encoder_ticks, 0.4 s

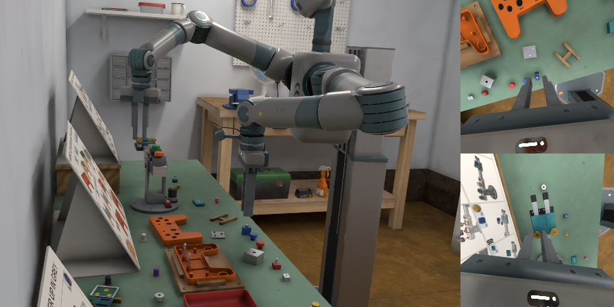R joints 114 7 -124 81 121 -66 157, 656 -3 170, 1 -1 -100, -99 12 -1, 20. L joints 73 92 -87 142 79 -81 -126, 327 434 72, 0 0 -100, 5 -100 0, 29. Torso joints 657. Base. Camera 491 1651 503, -9 -97 -22, -100 8 6
3348,2124,633,2968,3423,1295,3833,20,2884,3094,1060,3664,2951,1123,611,29,657,0,0,2048

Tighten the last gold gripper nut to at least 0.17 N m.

3295,2153,726,2965,3342,1228,3197,34,2883,3093,1059,3663,2950,1124,612,29,658,0,0,2048
